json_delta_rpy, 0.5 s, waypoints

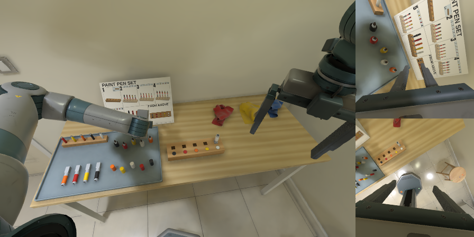R 394 -200 488, -1 0 -100, -34 -94 0, 128. L 637 288 167, 67 23 -71, 72 6 69, 42. Base. Camera 133 15 808, 65 13 -75, 19 -98 0

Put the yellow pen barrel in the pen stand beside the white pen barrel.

{"right": {"position": {"x": 0.0, "y": 0.3, "z": 0.1}}, "left": {"position": {"x": -114.6, "y": 133.3, "z": -46.6}, "rotation": {"roll": 20.8, "pitch": 15.8, "yaw": -24.8}}, "base": {"forward": 0.0, "left": -0.1, "turn_left": 0.0}}
